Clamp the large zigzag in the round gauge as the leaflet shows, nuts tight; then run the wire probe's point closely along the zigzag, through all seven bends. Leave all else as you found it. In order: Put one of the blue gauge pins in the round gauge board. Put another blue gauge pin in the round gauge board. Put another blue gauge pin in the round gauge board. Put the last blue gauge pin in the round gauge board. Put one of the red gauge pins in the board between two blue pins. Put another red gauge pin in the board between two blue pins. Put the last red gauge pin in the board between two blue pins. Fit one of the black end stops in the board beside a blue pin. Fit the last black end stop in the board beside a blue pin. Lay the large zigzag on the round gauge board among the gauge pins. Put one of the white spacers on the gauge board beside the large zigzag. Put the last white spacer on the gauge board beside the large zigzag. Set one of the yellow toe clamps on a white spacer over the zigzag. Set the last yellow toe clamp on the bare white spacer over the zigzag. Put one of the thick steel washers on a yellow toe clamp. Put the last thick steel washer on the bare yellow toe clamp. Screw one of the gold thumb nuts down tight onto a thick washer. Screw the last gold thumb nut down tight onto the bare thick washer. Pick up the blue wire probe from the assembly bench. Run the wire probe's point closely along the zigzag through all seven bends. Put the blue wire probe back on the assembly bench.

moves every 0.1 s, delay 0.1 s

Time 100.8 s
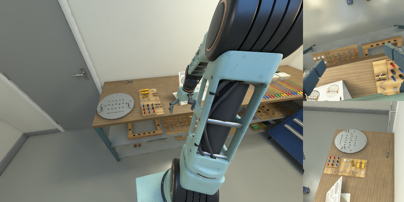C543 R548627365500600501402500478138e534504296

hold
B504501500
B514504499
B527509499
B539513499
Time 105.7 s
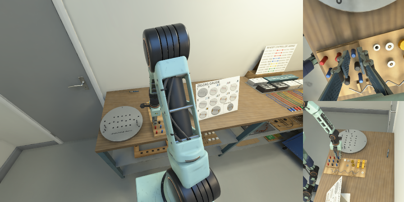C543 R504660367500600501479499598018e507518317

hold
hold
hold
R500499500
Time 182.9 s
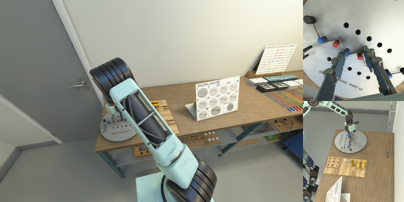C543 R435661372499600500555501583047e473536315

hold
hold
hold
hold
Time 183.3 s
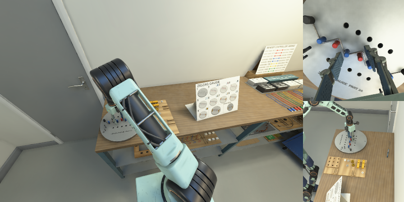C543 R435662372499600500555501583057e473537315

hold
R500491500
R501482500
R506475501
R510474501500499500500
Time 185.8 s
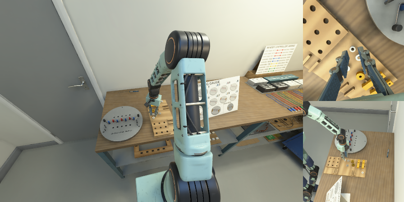C543 R502656383499600501405499531026e522522325

R500509500e501505507
Re500502502
R500500500
hold
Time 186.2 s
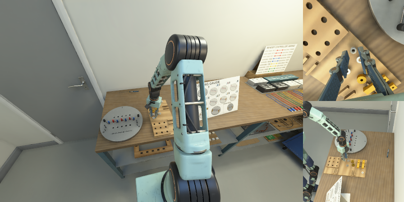C543 R502660383499600501405499531026e522524328

R500501500
R500505500
R500509500
R500511500
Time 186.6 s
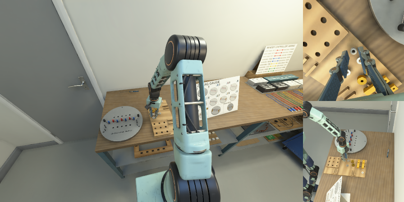C543 R502661383499600501405499532026e522524329

R500510500
R500506500
hold
R500501500
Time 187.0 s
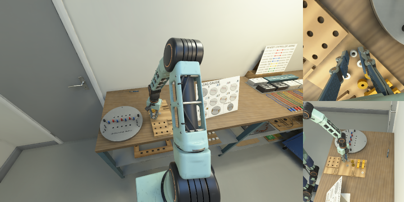C543 R502665383499600501405499532026e522527331

R500501500500500500481
hold
hold
hold
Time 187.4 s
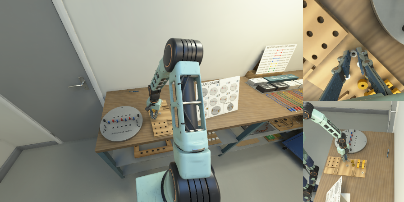C543 R502665383499600501405499532015e522527331

hold
hold
R499498500
R499490500
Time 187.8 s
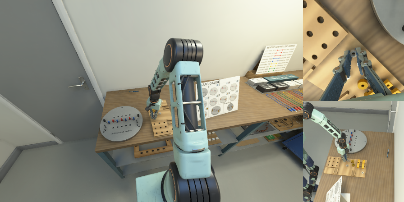C543 R502665383499600501405499532014e522527331

R499481500
R496471498
R490465497
R477471494
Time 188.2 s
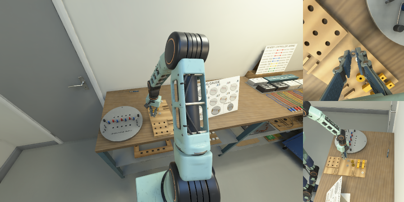C543 R501655383499600501405499532014e522522326

R463484490
R453493488499499499500
R449498487
R448501486
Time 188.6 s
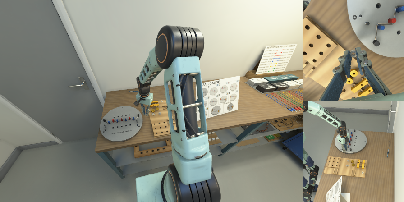C543 R484648378500600501405500531014e516518321

R449501486
R449500486e479505499
R449500486
R448500486
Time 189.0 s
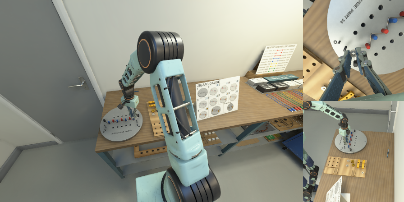C543 R458648370500600500405500531014e502522320

R448500486
R447500485
R449500487
R449500487500499501500
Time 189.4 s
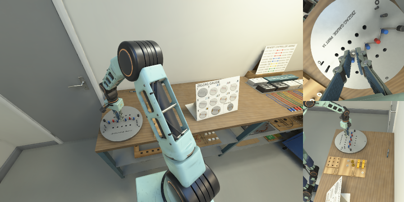C543 R438648365500600500405500531014e493525319

R450501486
R455502487
R463503490
R476507494
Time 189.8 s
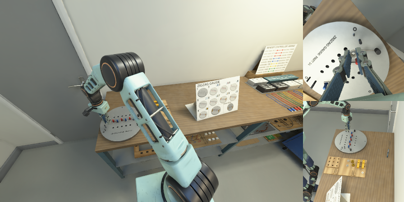C543 R418649359500600500405500530014e481532317

R489511498
R497508500
R499502500
hold
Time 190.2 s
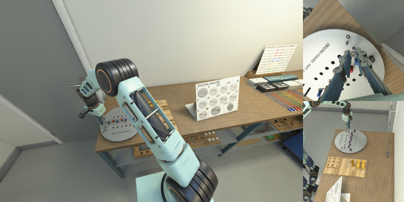C543 R413652357499600500405499530014e476536317

hold
hold
R500502500
R500505500
R500506500
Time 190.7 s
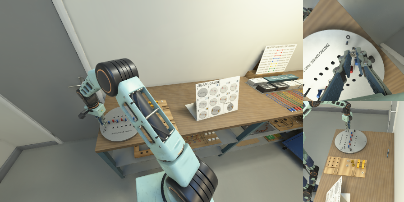C543 R413652357499600500405499530014e476536317

R500506500
R500506500
R500506500
R500506500
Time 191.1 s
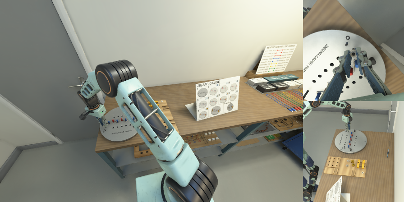C543 R413655357499600500405499530014e475537318

R500505500
R500505500
R500506500
R500506500
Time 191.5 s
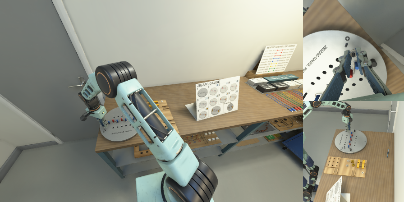C543 R412658357499600500405499530014e474539318

R500505500
R500505500
R500506500
R500506500
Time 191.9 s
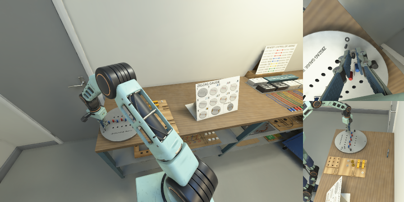C543 R412660357499600500405499530014e474540319

R500505500500500500510
R500503500
hold
hold
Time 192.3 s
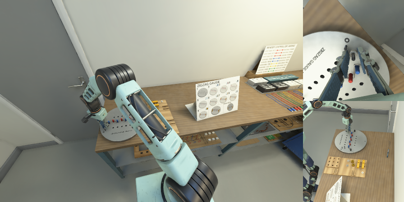C543 R412662357499600500405499530025e473541319

hold
hold
R500491500
R501482501e508490499
R506474504e512486499
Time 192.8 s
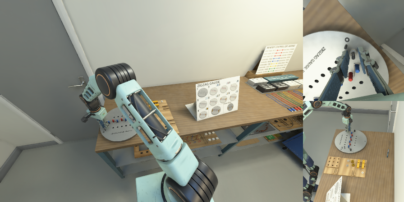C543 R413659357499600500405499530025e474540319

R513474508e515484498
R524481516e519486502
R534491523500500500503e521490508
R541498527e523492511
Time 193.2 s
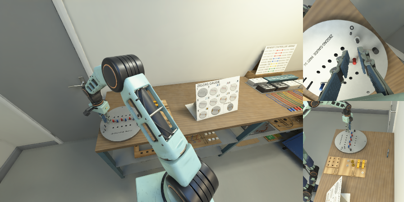C543 R420650363499600500405499530025e480534319

R543500529
R543500528
R543500528
R544500529
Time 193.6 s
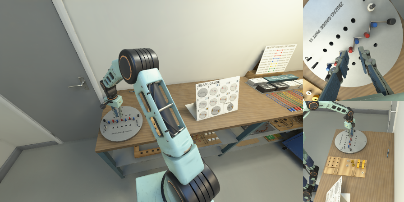C543 R439650376499600500405499530028e491531324

R544500529
R542500529
R543500529
R544500529
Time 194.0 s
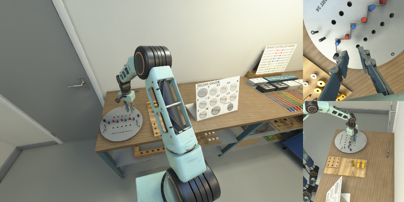C543 R460650390499600500405499530028e503531330

R544500529
R542500528
R544500529500501499500
R544500529e523510512
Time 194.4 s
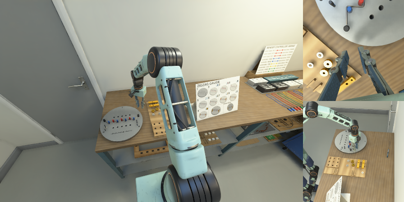C543 R480650404499600500405499531028e512534336

R543500529
R543500529
R543500529
R543501528
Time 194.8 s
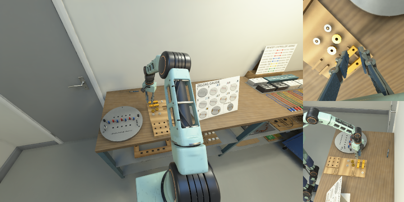C543 R499649417499600500405499531028e521540341

R543501528
R541501528
R539503527
R530512521
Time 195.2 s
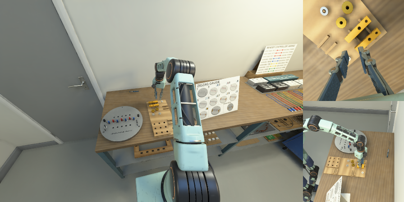C543 R515650428499600500405499531028e527547346

R520521514
R510522507
R503517502
R500509500
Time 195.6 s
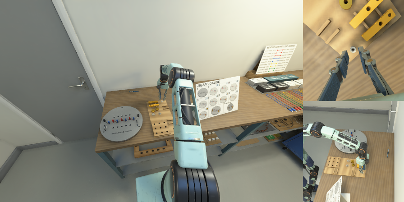C543 R523658433499600500405499531028e531558350

hold
hold
R500500500
R500501500
R500505500
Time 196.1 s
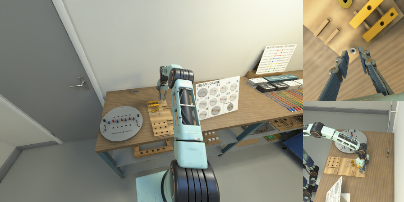C543 R523660433499600501405499532028e531559351

R500509499
R500511499
R501510499
R500507500
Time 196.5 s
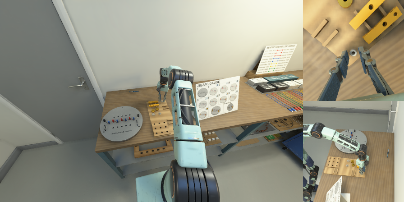C543 R523663433499600500405499532028e531560351

hold
hold
R500500500500500500480
hold
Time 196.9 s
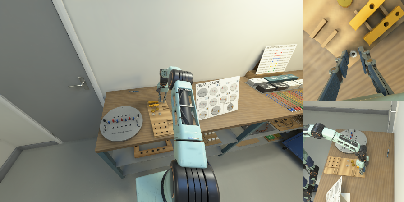C543 R523664433499600500405499532028e531561352

hold
hold
hold
hold
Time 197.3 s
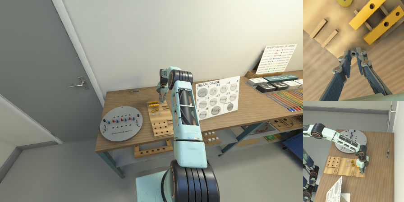C543 R523665433499600500405499532015e531561352

R500498500
R500491500
R500483500
R498472497
